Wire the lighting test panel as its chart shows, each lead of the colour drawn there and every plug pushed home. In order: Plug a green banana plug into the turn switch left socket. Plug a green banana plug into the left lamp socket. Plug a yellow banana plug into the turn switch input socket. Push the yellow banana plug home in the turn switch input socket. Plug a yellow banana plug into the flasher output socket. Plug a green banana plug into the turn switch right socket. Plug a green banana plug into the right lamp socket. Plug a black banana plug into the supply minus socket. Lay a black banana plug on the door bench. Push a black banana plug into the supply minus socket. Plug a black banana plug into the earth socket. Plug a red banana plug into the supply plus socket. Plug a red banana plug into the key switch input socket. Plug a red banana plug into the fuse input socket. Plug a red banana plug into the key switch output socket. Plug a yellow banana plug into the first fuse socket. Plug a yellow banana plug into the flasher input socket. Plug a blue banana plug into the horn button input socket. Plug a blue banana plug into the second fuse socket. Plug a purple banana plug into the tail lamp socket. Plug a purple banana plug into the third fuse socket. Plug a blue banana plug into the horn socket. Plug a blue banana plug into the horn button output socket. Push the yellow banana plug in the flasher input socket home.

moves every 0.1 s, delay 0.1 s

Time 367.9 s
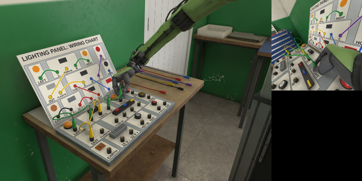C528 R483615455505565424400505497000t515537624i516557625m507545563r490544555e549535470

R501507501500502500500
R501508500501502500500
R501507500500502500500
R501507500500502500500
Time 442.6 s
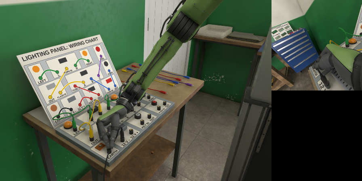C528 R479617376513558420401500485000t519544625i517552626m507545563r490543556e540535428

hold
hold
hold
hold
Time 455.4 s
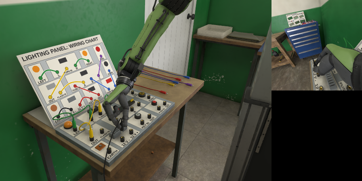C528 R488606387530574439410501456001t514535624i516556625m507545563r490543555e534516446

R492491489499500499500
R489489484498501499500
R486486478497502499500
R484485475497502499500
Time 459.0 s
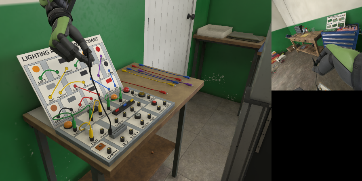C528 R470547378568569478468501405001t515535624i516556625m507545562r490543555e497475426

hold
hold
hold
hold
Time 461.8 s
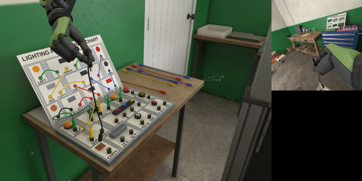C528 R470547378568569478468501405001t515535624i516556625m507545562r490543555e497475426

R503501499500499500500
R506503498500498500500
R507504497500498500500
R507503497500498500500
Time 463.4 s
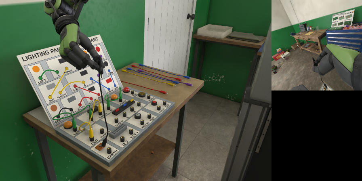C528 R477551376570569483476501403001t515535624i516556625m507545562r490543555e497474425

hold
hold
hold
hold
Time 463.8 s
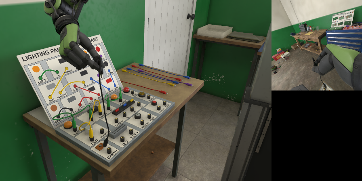C528 R477551376570569483476501403001t515535624i516556625m507545562r490543555e497474425

hold
hold
hold
hold
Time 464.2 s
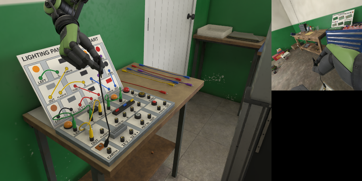C528 R477551376570569483476501403001t516535624i516556625m507545562r490543555e497474425

hold
hold
hold
hold
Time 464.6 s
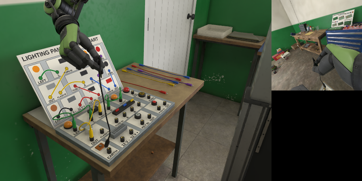C528 R477551376570569483476501403001t516535624i516556625m507545562r490543555e497474425

Rt505533484
hold
R501500500
R502500500500499500500
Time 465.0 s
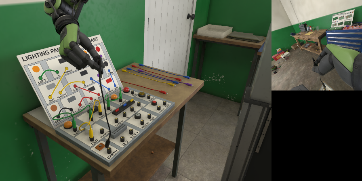C528 R477551376570569483476501403001t515535624i516556625m507545562r490543555e497474425

hold
R502500499500498500500
R503500499
R503500499500498500500
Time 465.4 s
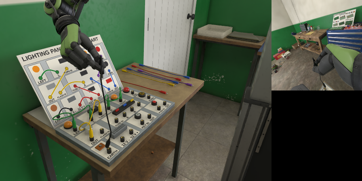C528 R478551376570569485478501403001t515535624i516556625m507545562r490543555e497474425

R503500499500498500500
R503499499500498500500
hold
R502500500500499500500
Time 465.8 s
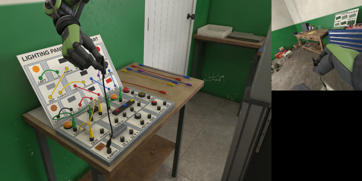C528 R479551376571569486480501402001t515535624i516556625m507545562r490543555e496473424

R502500500500499500500
hold
hold
R501500500
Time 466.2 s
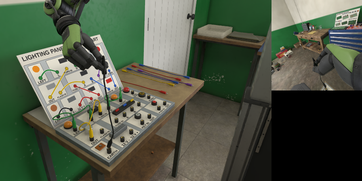C528 R480551376571569487481501402001t515535624i516556625m507545562r490543555e496473424

hold
hold
hold
hold
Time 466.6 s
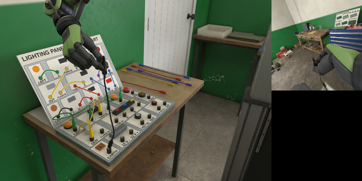C528 R480551376571569487481501402001t515535624i516556625m507545562r490543555e496473424

hold
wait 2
R500500500
hold
R500501500500501500500
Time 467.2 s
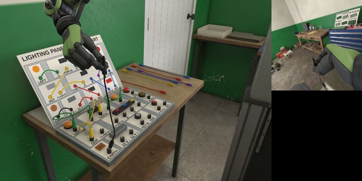C528 R480551376571569487481501402001t515535624i516556625m507545562r490543555e496473424

R500502501
R500503501500501500500
R500503501500502500500
R500503501
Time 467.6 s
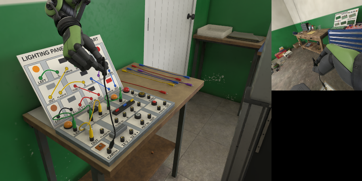C528 R480552376571569486479501402001t515535624i516556625m507545562r490543555e496473424

R500502501500501500500
R500502502500502500500
R499501503500502499500
R497500504500503499500
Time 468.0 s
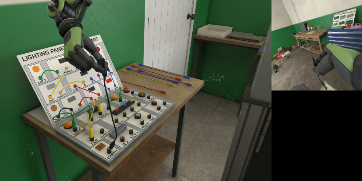C528 R480553377570569484477501403001t515535624i516556625m507545562r490543555e497474425

R495500505500503500500
R494501506500503500500
R494501506500503500500
R494500506500503500500
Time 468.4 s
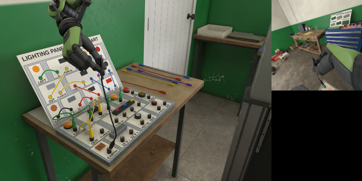C528 R477553379570569481472501404001t515535624i516556625m507545562r490543555e498476427

R495500505500503500500
R496500504500502500500
R498500503
R499500501
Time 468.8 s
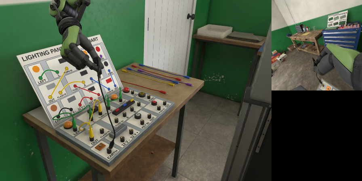C528 R475553381569569478469501405001t515535624i516556625m507545562r490543555e499477428

R500500500500500500500
hold
R500500500
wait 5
R499500501500501500500
R498501502500502500500
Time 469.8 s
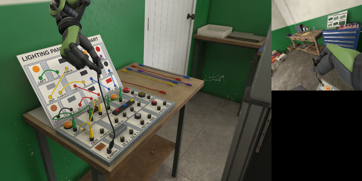C528 R475553381569569478468501405001t515535624i516556625m507545562r490543555e499477428

R496501504500503500500
R495501506500504500500
R494500507500504500500
R493500508500504500500t504533484i507467481
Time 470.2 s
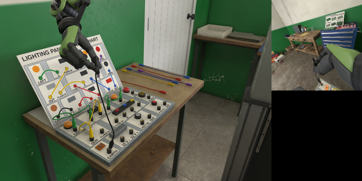C528 R473554383568569475465501407001t515535624i516556625m507545562r490543555e500478429

R494501507500504500500
R495501507500504500500
R496501505500503500500
R497500503500502500500
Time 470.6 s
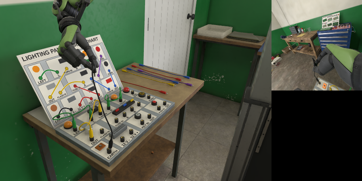C528 R470554386566569471459501409001t515535624i516556625m507545562r490543555e501480431

R499500502
hold
hold
hold
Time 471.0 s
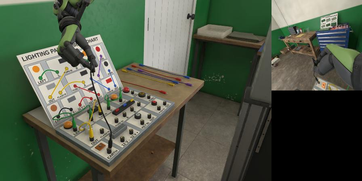C528 R470554387565569470457501410001t515535624i516556625m507545562r490543555e501480431

R499500500500501500500
R497500501500502500500
R495500502500503500500
R494500503500504500500
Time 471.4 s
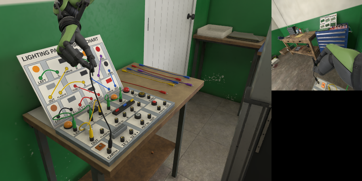C528 R469554387565570469455501411001t515535624i516556625m507545562r490543555e501480431

R493500504500504500500
R493500504500504500500
R495500503500504500500
R496500502
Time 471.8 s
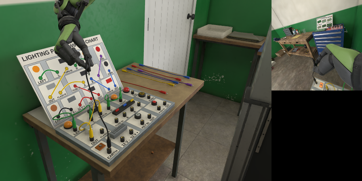C528 R466554389563570465450501413001t515535624i516556625m507545562r490543555e502482432

R498500501500501500500
hold
hold
hold
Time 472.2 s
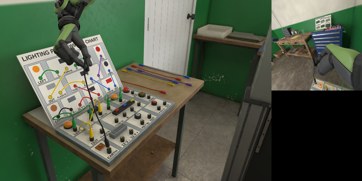C528 R465554389562570464448502414001t515535624i516556625m507545562r490543555e502482432

R501500500
hold
R503501501
R504502502500499500500
R504502502
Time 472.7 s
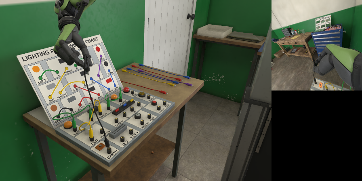C528 R465555389562569464449501414001t515535624i516556625m507545562r490543555e502482433

R503502502500499500500
R503502503500499500500
R503502503
R503501502500499500500
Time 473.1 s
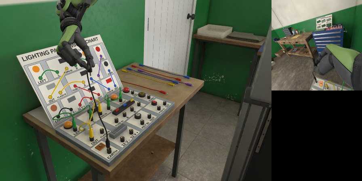C528 R467556390563570465450501413001t515535624i516556625m507545562r490543555e503483433

hold
hold
hold
Rt506533484
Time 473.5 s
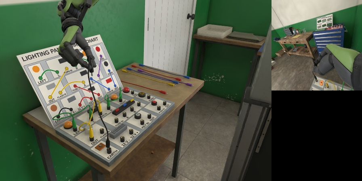C528 R467556391563570465451501413001t515535624i516556625m507545562r490543555e503483433

R501500499
R502499498500499500500
R503498495500497500500
R505497492500495500500
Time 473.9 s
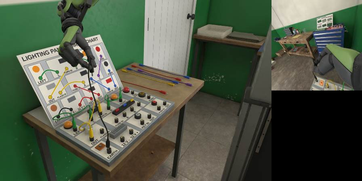C528 R468556391563569466451501413001t515535624i516556625m507545562r490543555e503482433

R508497489500493500500
R510496486500492500500
R511496485500491500500
R511495485500490500500
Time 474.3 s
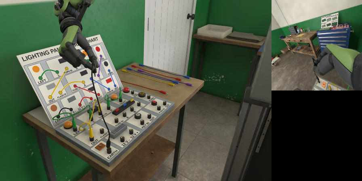C528 R471555386566570472459501409001t515535624i516556625m507545562r490543555e501480431

R513495486500489500500
R514494486500488500500
R515494487499488499500
R516494488499488499500
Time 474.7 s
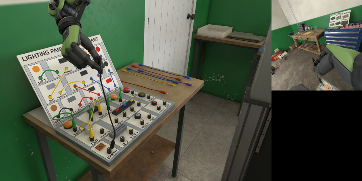C528 R477553381570570483475501403001t515535624i516556625m507545562r490543555e498475427

R517494489499487499500
R517493489499486499500
R516493490499487498500
R515493492499488498500
